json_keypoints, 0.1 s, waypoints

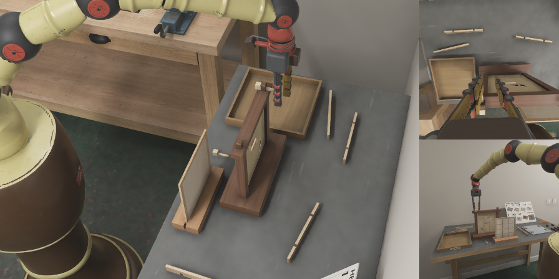R 813 57 272, 0 0 -100, -37 -93 0, 30. Camera 690 -983 1355, -5 64 -77, 100 -3 -9
{"arm": {"points": [813.0, 57.1, 392.3, 821.9, 80.2, 272.2, 803.4, 33.5, 272.4]}}

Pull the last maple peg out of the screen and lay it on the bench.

{"arm": {"points": [807.9, 59.2, 392.2, 817.1, 82.3, 272.2, 798.7, 35.5, 272.3]}}
